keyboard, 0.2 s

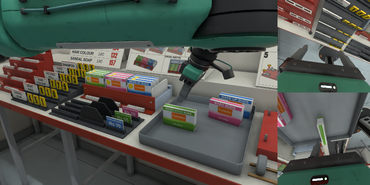R 134 280 639, -32 92 21, -53 1 -85, 27. L -583 124 995, 0 100 0, 95 0 -33, 110. Base. Camera 1226, -2 38 93, 100 5 0

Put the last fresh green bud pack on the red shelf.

R> a2 f1 w1 k3 l5
